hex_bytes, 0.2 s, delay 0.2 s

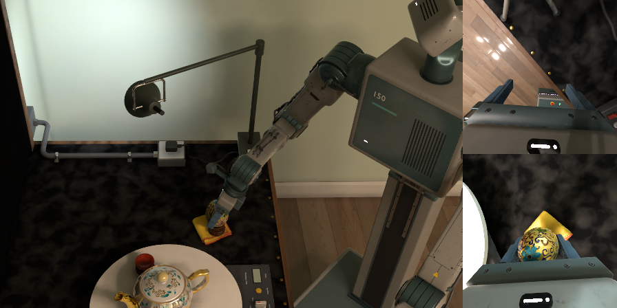R 34 1476 1287, -38 93 -4, 30 16 94, 68. L 285 1447 616, 0 100 0, -75 0 66, 110. Camera 1543, 4 69 73, 100 -6 0

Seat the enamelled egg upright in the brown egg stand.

7FB7FE7FF8008008002B1800800800800800800000
